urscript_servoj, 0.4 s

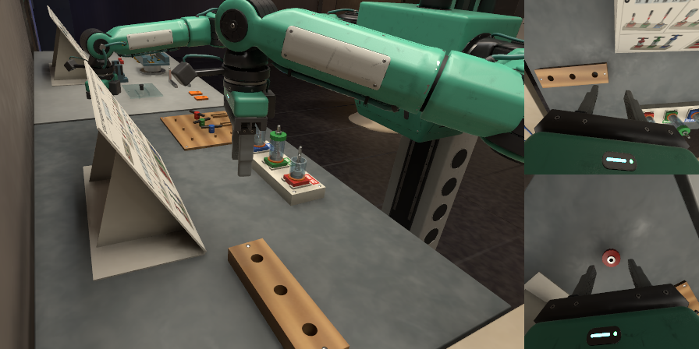R joints 88 36 -95 44 -87 84 -142, 778 -439 53, 0 0 -100, -50 -87 0, 61. L joints 94 35 -83 88 -87 99 -141, 646 178 185, 0 0 -100, -26 -96 0, 49. Torso joints 579. Base. Camera 888 658 453, -45 -76 -48, -88 47 7
servoj([1.5367, 0.6308, -1.6546, 0.7715, -1.5158, 1.4689, -2.4833]) # right
rq_move(114) # right
servoj([1.6408, 0.6072, -1.4541, 1.5412, -1.5218, 1.7253, -2.4680]) # left
rq_move(141) # left
set_torso([0.579])
set_base([0.000, 0.000, 0.0000])

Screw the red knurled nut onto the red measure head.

servoj([1.4851, 0.6030, -1.6546, 0.7175, -1.5186, 1.4261, -2.5047]) # right
set_base([0.000, 0.000, 0.0002])
